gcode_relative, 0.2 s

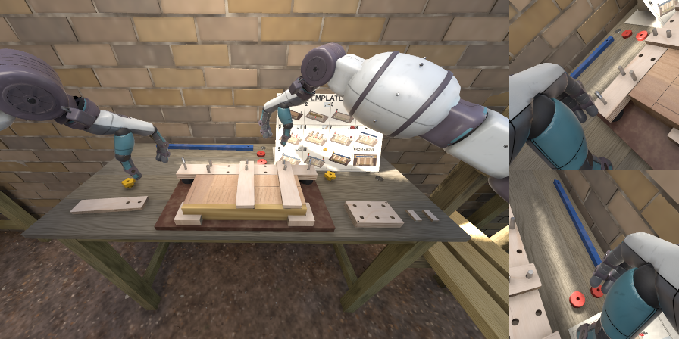R 814 26 159, -1 0 -100, 64 77 -1, 59, tips 21 19 153, 30 98 155, 6 98 154. L 608 367 147, 0 0 -100, -97 23 0, 66, tips 21 -15 153, 30 -101 155, 6 -102 155. Camera 263 13 425, 79 12 -60, 15 -99 0

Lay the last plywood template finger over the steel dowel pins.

T1 G91 G1 X15.9 Y22.2 Z-12.0 A0.1 B0.0 C-7.7 S58.8
T2 G91 G1 X-13.5 Y29.7 Z-12.3 A-0.1 B0.0 C7.0 S66.4
